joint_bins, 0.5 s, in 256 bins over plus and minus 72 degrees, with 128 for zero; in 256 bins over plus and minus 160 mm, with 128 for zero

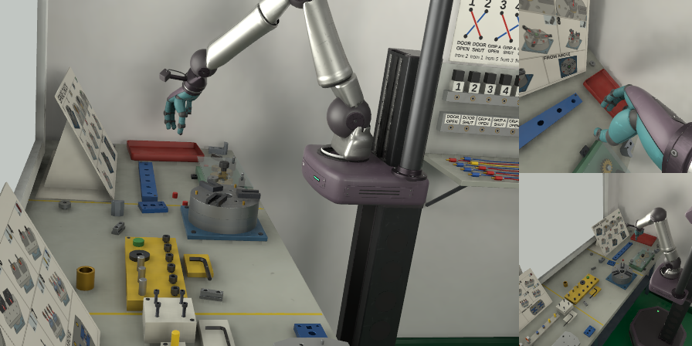R joints 3 28 -30 108 -29 23 69, 469 -290 141, -1 0 -100, 32 -95 -1, 44, tips 15 17 125, 23 76 125, 6 76 126, -10 40 66, -22 39 60. Torso joints 704. Base. Camera 741 1627 631, -26 -92 -30, -97 23 11

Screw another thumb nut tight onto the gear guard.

185 139 178 105 140 122 64 116 128 128 128 128 128 128 128 128 128 128 128 128 128 128 128 128 128 128 128
